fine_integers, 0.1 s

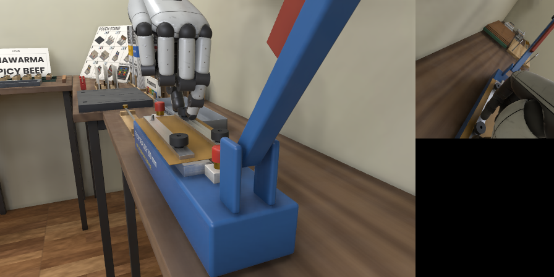R 572 -26 102, 0 0 -100, 8 -100 0, 18, tips 22 39 176, 22 94 178, 9 62 105, -14 57 93, -30 56 84. Base. Camera 411 -507 205, 37 88 -31, 92 -39 0
57150,-2591,10218,-31363,-1331,22,1773,2152,3907,17625,2163,9419,17796,924,6201,10516,-1385,5688,9338,-3049,5573,8442,0,0,0

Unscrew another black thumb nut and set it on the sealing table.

57155,-2608,10190,-31361,-1372,85,1360,2152,4307,17625,2163,9019,17796,914,6220,10494,-1379,5667,9278,-3032,5573,8454,-6,2,3
